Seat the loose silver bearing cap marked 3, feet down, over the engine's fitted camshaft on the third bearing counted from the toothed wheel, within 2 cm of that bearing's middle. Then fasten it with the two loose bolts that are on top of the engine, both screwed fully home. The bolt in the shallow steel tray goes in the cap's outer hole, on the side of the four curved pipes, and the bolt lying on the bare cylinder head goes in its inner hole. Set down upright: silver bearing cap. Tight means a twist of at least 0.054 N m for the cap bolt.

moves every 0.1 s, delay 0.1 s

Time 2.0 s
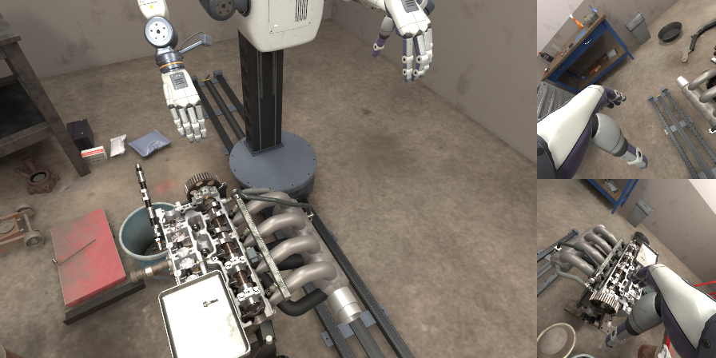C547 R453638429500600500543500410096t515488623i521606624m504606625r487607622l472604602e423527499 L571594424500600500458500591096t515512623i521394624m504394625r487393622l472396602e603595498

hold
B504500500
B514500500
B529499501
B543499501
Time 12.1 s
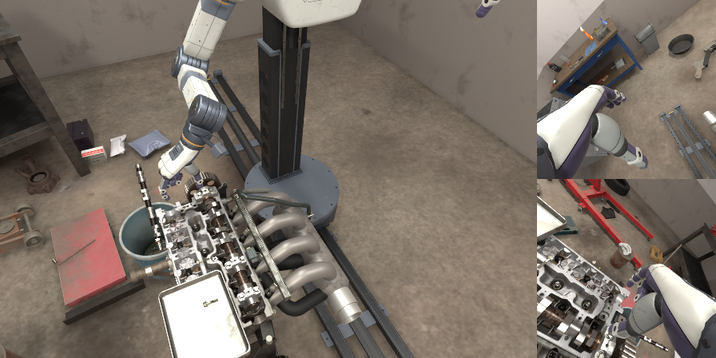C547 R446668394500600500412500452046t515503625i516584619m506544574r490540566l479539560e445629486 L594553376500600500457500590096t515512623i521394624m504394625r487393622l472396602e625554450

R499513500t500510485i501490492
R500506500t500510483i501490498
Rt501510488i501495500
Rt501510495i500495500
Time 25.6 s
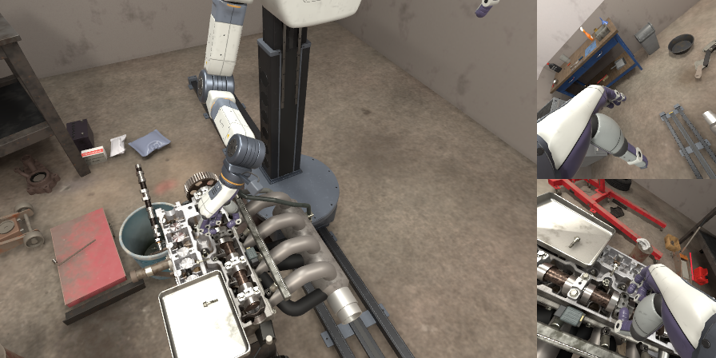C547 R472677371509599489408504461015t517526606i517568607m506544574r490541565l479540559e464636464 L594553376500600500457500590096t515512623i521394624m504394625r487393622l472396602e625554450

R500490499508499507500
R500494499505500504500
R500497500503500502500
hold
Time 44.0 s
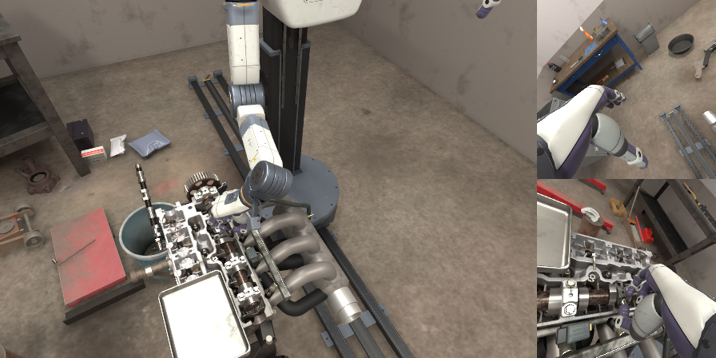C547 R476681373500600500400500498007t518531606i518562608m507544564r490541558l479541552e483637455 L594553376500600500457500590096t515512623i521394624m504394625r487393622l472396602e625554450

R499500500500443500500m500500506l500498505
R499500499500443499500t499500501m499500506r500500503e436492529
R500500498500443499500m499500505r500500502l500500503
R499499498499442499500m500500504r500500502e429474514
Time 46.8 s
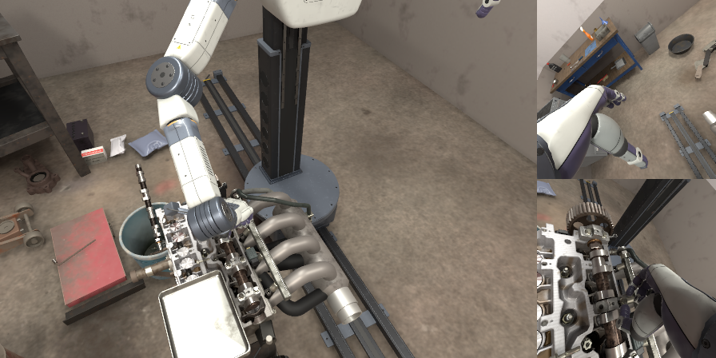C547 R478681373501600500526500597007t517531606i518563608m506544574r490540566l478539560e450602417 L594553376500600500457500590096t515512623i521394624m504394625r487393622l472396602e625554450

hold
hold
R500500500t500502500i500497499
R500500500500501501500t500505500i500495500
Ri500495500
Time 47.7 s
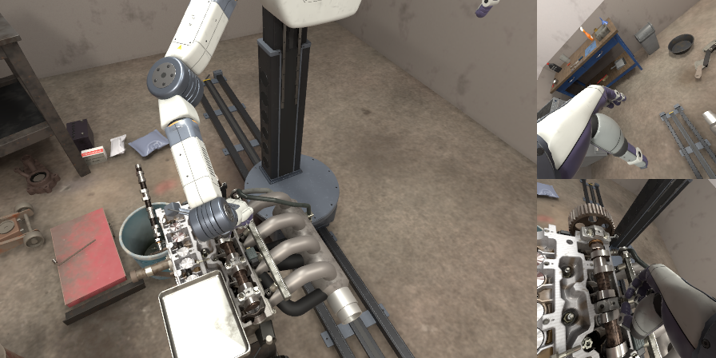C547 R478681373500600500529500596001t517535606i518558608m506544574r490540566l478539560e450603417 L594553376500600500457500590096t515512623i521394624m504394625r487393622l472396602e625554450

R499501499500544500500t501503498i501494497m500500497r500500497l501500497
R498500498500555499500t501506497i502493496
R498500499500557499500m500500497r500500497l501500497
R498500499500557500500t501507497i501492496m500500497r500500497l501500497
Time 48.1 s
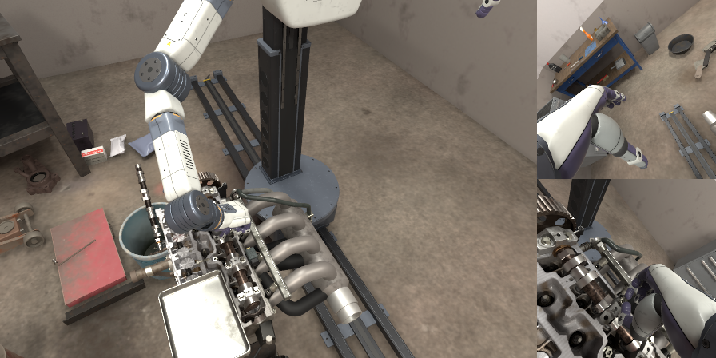C547 R478681372500600500583500555000t517536605i520556607m506544571r491540563l479539557e438603426 L594553376500600500457500590096t515512623i521394624m504394625r487393622l472396602e625554450

R498501500500558500500m500500497e457490536
R498501500499558499500t502506498m500500497r500500497l500500498
R498501500499555499500m500500497r499500497l500500498
R498501500499545499500
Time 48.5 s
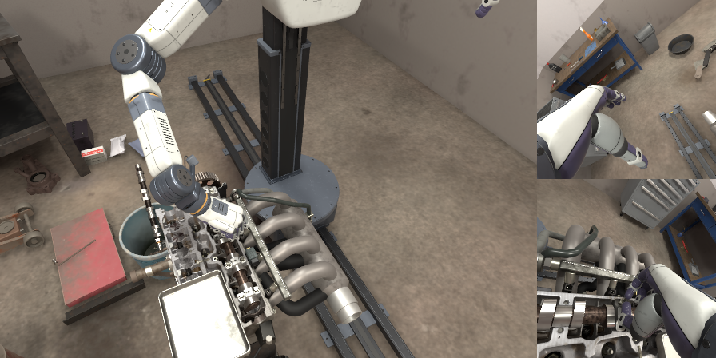C547 R477681372499600500597501477000t517536605i519556607m507544567r491540559l479539554e423597440 L594553376500600500457500590096t515512623i521394624m504394625r487393622l472396602e625554450

R499501501500535500500m500500497r500501498l500501498
R499501501500529500500
R500502501500527500500
R501502502500527499500m500501498r499501499l500501499e495502512
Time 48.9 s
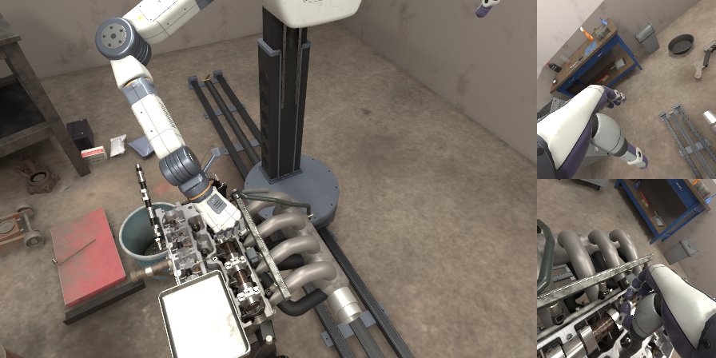C547 R476681372499600501577501437000t517535606i519555607m507544565r491540558l479540552e417590443 L594553376500600500457500590096t515512623i521394624m504394625r487393622l472396602e625554450

R501502502500527499500e499520525
R501502502500528499500
R501502502499528500500r500502499l500501499
R502502502500535501500
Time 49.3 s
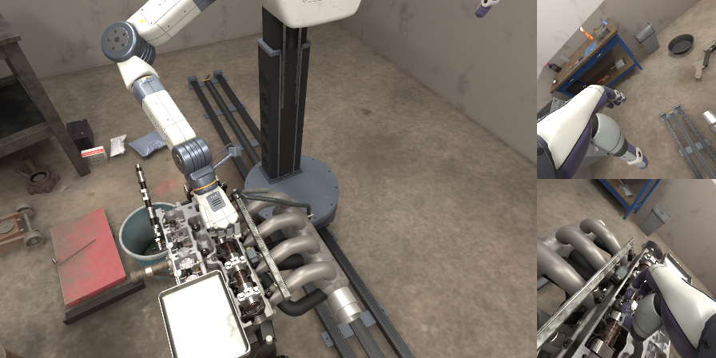C547 R476681372501600500547500412000t516535606i519555607m507545563r490541557l478541551e419601454 L594553376500600500457500590096t515512623i521394624m504394625r487393622l472396602e625554450

R501502502500546501500
R501502502500554500500
R501502502500557500500
R502502502500558501500
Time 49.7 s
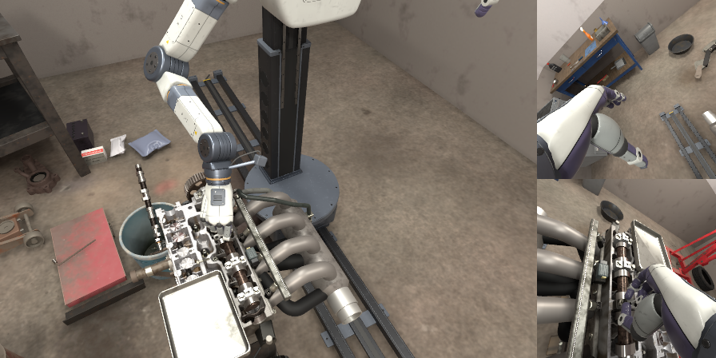C547 R476681373501600500478500402000t516535606i519555607m507545563r490543556l478542551e439625469 L594553376500600500457500590096t515512623i521394624m504394625r487393622l472396602e625554450

R502502501500558501500e574536499
R503502501500558501500
R503502501501557501500
R504502500501557500500e555506466
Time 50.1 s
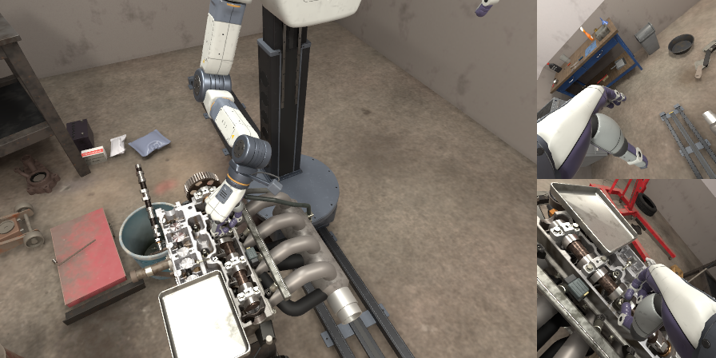C547 R476681374500600499413500450000t517535606i519555607m507545563r490543556l478542550e468637465 L594553376500600500457500590096t515512623i521394624m504394625r487393622l472396602e625554450

R503502499501557500500e545498459
R503502499501557501500
R503502498501557500500
R503502498501542500500
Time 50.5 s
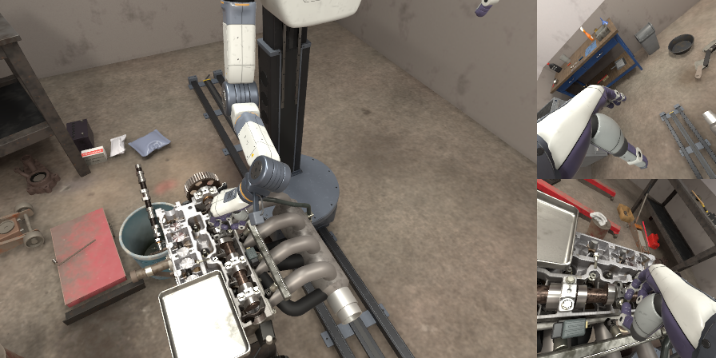C547 R476681374500600499404500528000t516535606i519555607m507545563r490543556l478542550e487635449 L594553376500600500457500590096t515512623i521394624m504394625r487393622l472396602e625554450

R503502498501521500500
R502502498501506500500
hold
Rt503506497i501493496
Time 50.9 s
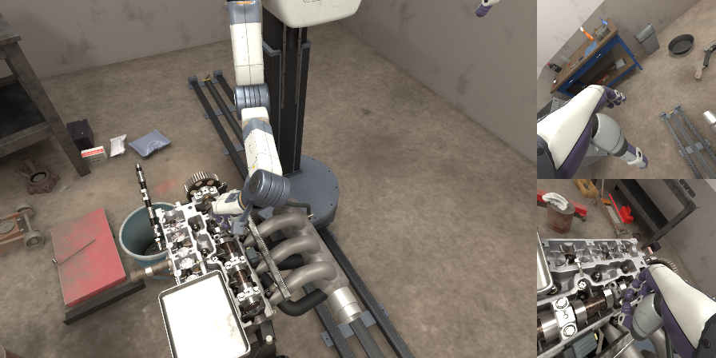C547 R477681374500600500411500546000t517536606i519556608m507545563r490543556l478542550e491633445 L594553376500600500457500590096t515512623i521394624m504394625r487393622l472396602e625554450

R501502498t501503499i500497499
Rt500499500i500501500
Rt500497501i500502500
Rt500495501i500504500
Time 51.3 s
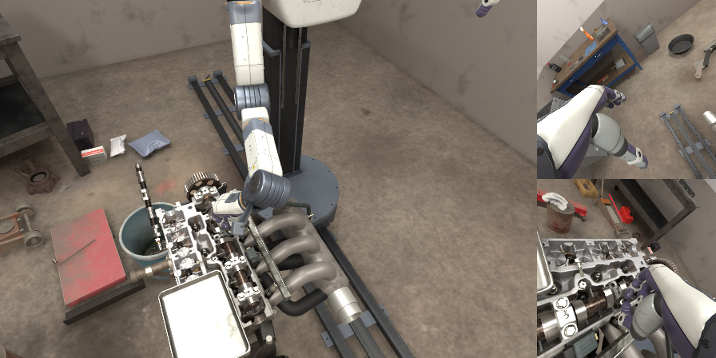C547 R477681374500600500411500546001t517535606i519557608m507545563r490543556l478542550e491633445 L594553376500600500457500590096t515512623i521394624m504394625r487393622l472396602e625554450

R500500499500485500500
R499500500500463500500t500499500e471510526
R498500501500448500500i499503500m500499503r500499502l500499501
R498500501500443500500m500500506r500497503l501498505
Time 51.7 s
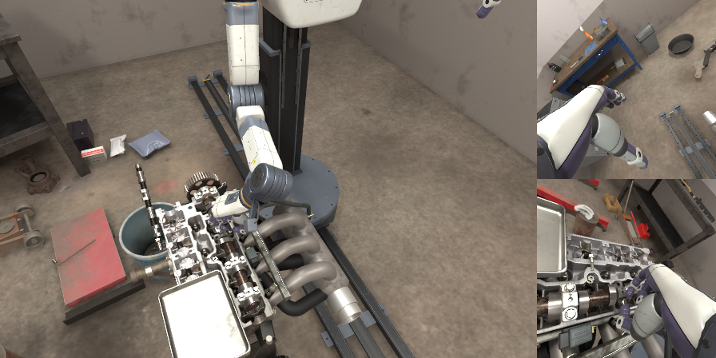C547 R476681373500600500400500504006t517532606i518561608m507545563r490542556l478541551e481636453 L594553376500600500457500590096t515512623i521394624m504394625r487393622l472396602e625554450

R499500500500442500500t500499500m500500506r500498506l500499504e442501534
R500500499500442500500t501499500m500500506r500499504l501498504
R500500499500443499500m500499505l500499504
R500500499500443499500m500500502r500500502l501499504e431475515
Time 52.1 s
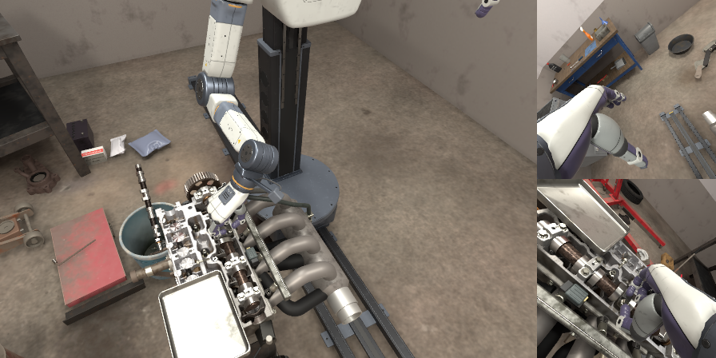C547 R476681373499600500429500430007t517531606i518563608m507544571r490540562l479539556e457634466 L594553376500600500457500590096t515512623i521394624m504394625r487393622l472396602e625554450

R500500499500442499500m500500502r500500502l500501503
R500500499500442499500m500500502r500500502l500500502
R500500499500443499500r500500502l500500501e435445479
R501500498500443499500r500500502
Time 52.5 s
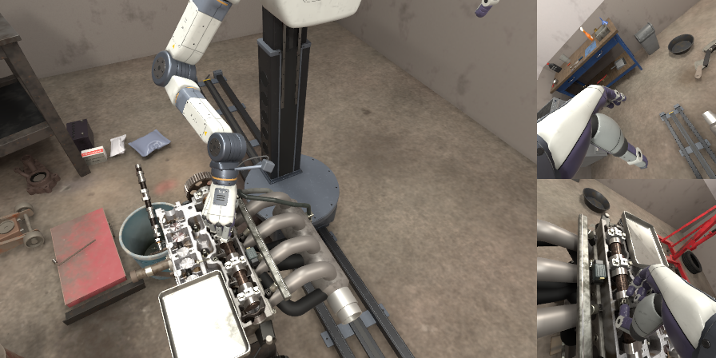C547 R476682373499600500504500400007t518531606i518563608m507544574r490540564l478539559e429617464 L594553376500600500457500590096t515512623i521394624m504394625r487393622l472396602e625554450

R500499498500451498500r500500502
R499498498500464498500
R499498499500473499500
R499499499500475499500
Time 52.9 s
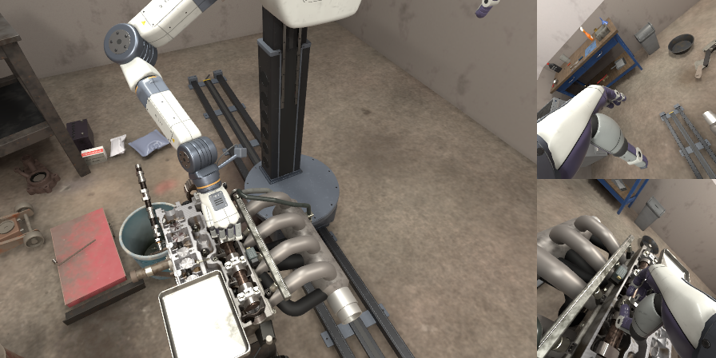C547 R477682373499600500557501418007t518531606i518563608m507544574r490540566l478539560e417595448 L594553376500600500457500590096t515512623i521394624m504394625r487393622l472396602e625554450

R498499498500476499500
R498499497500477500500
R500499498500476500500
R501499499500475500500e507515502
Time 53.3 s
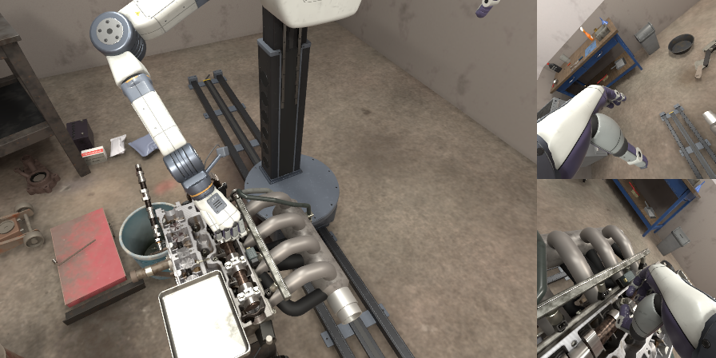C547 R476682372499600500582501442007t518531606i518563608m507544574r490540566l478539560e417588440 L594553376500600500457500590096t515512623i521394624m504394625r487393622l472396602e625554450

R501500500500474499500
R501501501500469499500
R501500500500457500500
R502500499500448500500
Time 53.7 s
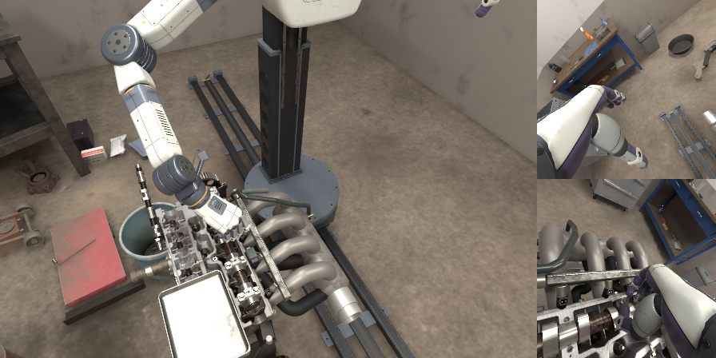C547 R477682372500600500599500486007t518531606i518563608m507544574r490540566l478539560e424597439 L594553376500600500457500590096t515512623i521394624m504394625r487393622l472396602e625554450

R502500500500444500500
R502500500500443501500
R501499501500442501500
R500499501500442501500e541499465
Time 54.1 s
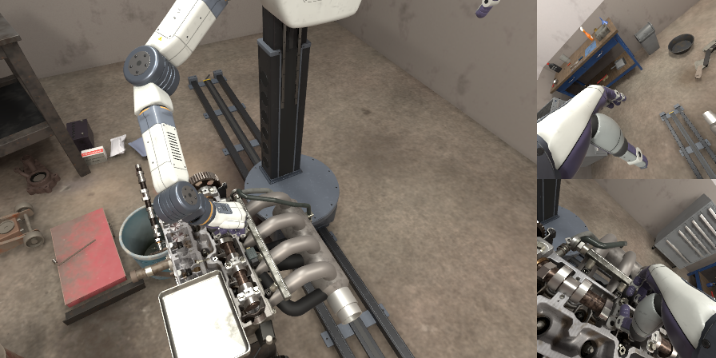C547 R478681373501600499579500562007t518531606i518563608m507544574r490540566l478539560e439602425 L594553376500600500457500590096t515512623i521394624m504394625r487393622l472396602e625554450

R500500501500442501500
R499500500500453502500
R499500500500475502500
R498500500500492502500
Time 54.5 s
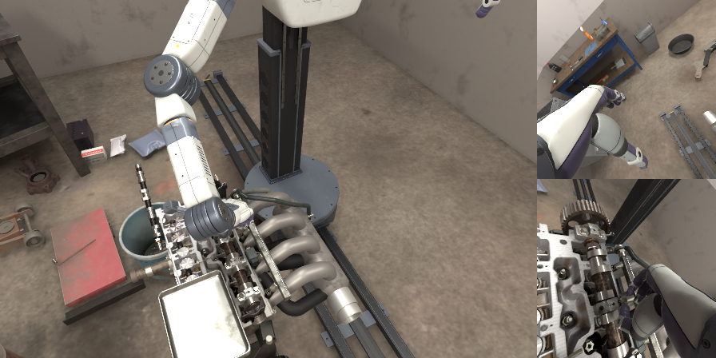C547 R478681373501600500527500596007t518531606i518563608m507544574r490540566l478539560e450601417 L594553376500600500457500590096t515512623i521394624m504394625r487393622l472396602e625554450

hold
hold
hold
Rt500505500i501495500
hold
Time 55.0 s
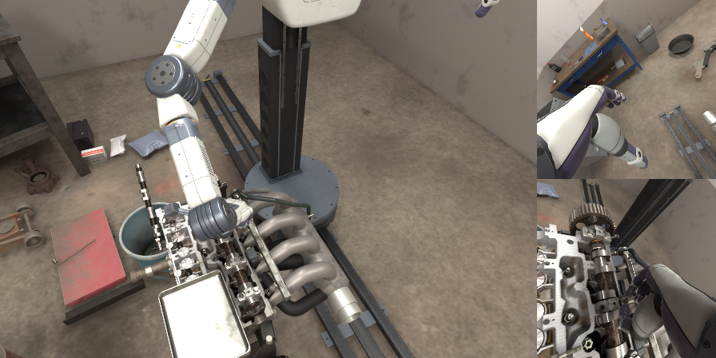C547 R478681373500600500526500596007t518531606i518563608m507544574r490540566l478539560e450601417 L594553376500600500457500590096t515512623i521394624m504394625r487393622l472396602e625554450

Ri501495500
Ri501495500
R500500500500501500500t500498499i500499499
R500500500500505500500t500501498i500497497m500500498r500500498l501500499
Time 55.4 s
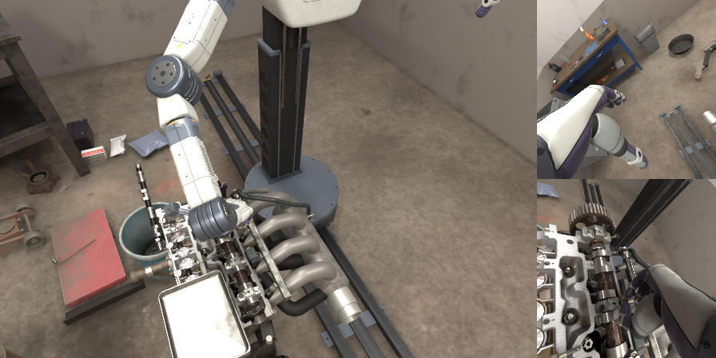C547 R478681373500600500527500596001t518535606i519557608m507544574r490540566l478539560e450601417 L594553376500600500457500590096t515512623i521394624m504394625r487393622l472396602e625554450

R500501499500523500500t501505497i501495496m500500497r500500497l501500497
R500501498500543500500i501494497m500500497
R498501498500554500500i501494498m500500497r500500497l501500497e465499523
R498501499500557499500m500500497r500500497l501500497
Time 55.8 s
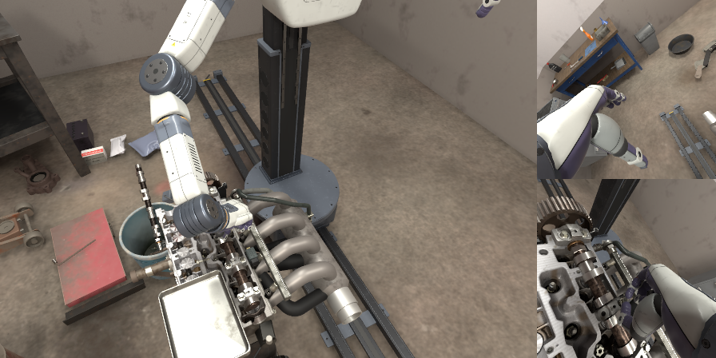C547 R478681372499600500571501571000t517535605i519556607m507544571r490540563l479539557e442602422 L594553376500600500457500590096t515512623i521394624m504394625r487393622l472396602e625554450

R497501499500558499500t501506498i501493498m500500497
R497502500500558500500i501493497m500500497r500500497l500500498
R497502501499557500500e460482533
R497502501499555500500t502507497m500500497r500501497l500501498
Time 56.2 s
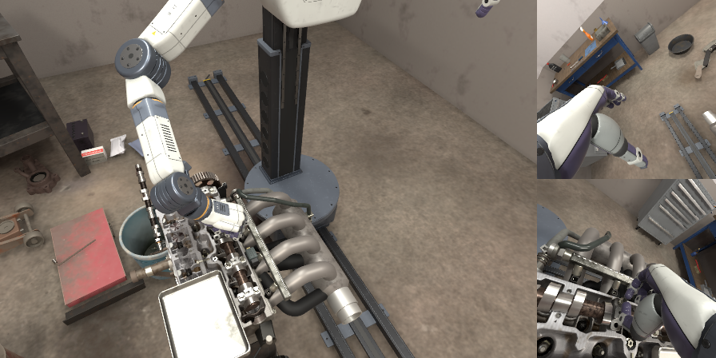C547 R477681372499600500600501497000t517535605i519555607m507544567r490540559l479539554e426597436 L594553376500600500457500590096t515512623i521394624m504394625r487393622l472396602e625554450

R498502501500544499500
R499502501500532499500m500500497e485480504
R499502502500525500500m500501498r499501499l500501499
R499502502499523500500
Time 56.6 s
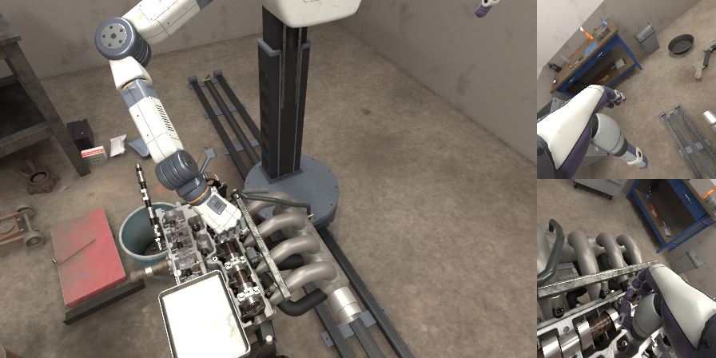C547 R476681372499600501585501447000t517536606i519555607m507544564r490541557l479540552e418588440 L594553376500600500457500590096t515512623i521394624m504394625r487393622l472396602e625554450

R500502502500522500500e495492502
R501502502500522499500r500501499l500501499e496504510
R502502502500522499500e498518520
R502502502500523500500
